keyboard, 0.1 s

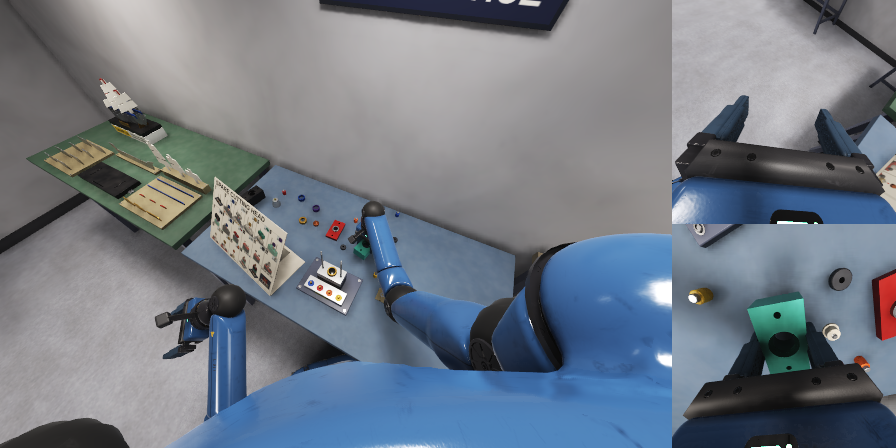R 127 816 491, 0 100 0, -76 0 65, 56. L -424 645 120, -80 57 -19, -24 0 97, 94. Base. Camera 1646, 0 80 60, 100 0 0

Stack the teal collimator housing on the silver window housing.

R> a5 r1 s6 e8 x10
